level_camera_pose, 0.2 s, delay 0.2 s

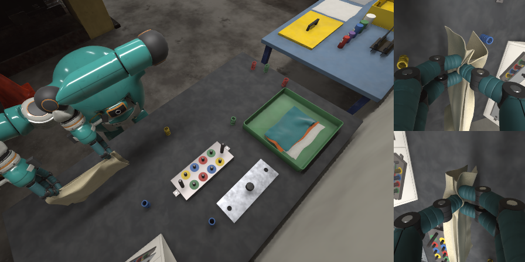R -478 559 128, 23 94 -25, -62 34 70, 0, tips 0 -5 142, 12 7 145, -12 7 145. L -341 559 250, 23 94 -26, 62 -34 -71, 0, tips 0 9 142, 12 -5 144, -12 -3 145. Base. Camera 777, -5 86 52, 100 5 0
R381640282523594475438534570000t500500500i500500500m500500500 L415640312523594474562466429000t500500500i500500500m500500500 B500500500

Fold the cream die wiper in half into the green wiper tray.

R380640282523594474438534571000t500520488i500482491m500482491 L415640313523594474562466429000t500479488i500514493m500520489 B500541500
